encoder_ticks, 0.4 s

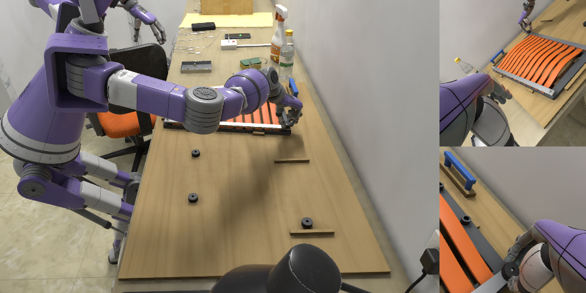R joints 109 40 -87 81 55 -55 47, 671 -185 825, 1 1 -100, 100 6 1, 15, tips 5 32 123, 24 60 125, 8 65 125, -10 42 56. L joints 98 127 -62 135 123 -53 -30, 297 362 984, 0 1 -100, -83 56 0, 96, tips 15 12 123, 21 -106 124, 4 -106 125, -13 -107 122. Torso joints 349. Base. Camera 166 -1054 1479, 23 76 -61, 95 -31 -3
3291,2506,1058,2965,2672,1426,2585,15,5,32,123,24,60,125,8,65,125,-10,42,56,3163,3497,1341,3583,3451,1449,1704,96,15,12,123,21,-106,124,4,-106,125,-13,-107,122,349,0,0,2048

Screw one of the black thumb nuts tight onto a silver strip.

3290,2488,1063,2970,2615,1350,2715,0,28,63,110,21,47,120,5,48,118,-10,43,56,3163,3497,1341,3584,3451,1449,1704,96,15,12,123,21,-106,124,4,-106,125,-13,-107,122,349,0,0,2048
